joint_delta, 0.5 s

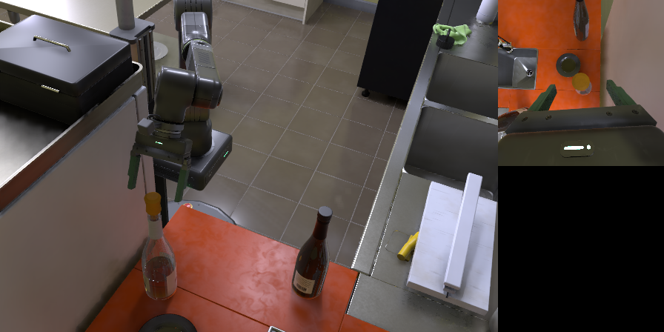R joints 58 27 56 -14 69 -152, 297 -585 347, 6 -51 -86, -99 -11 0, 98. Torso joints 455. Camera 733 -1199 1106, -26 69 -68, 91 40 7

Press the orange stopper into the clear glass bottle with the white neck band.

R483462461498580497512
